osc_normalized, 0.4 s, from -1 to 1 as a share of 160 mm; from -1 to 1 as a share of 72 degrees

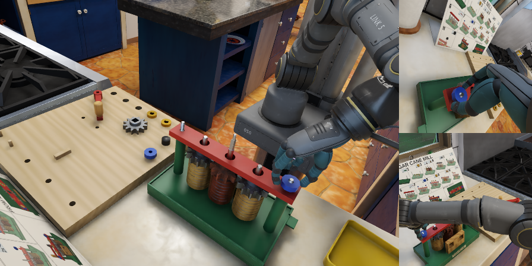R 501 204 163, 0 0 -100, 67 -74 0, 19, tips 13 17 105, 13 61 105, 5 36 62. Base. Camera 846 267 471, -63 -48 -61, -67 74 11

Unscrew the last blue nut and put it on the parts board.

[0.002, 0.004, 0.001, -0.002, 0.003, -0.225, 0.53, 0.000, 0.000, 0.000, 0.000, 0.000, 0.000, 0.000, 0.000, 0.000, 0.000, 0.000, 0.000]
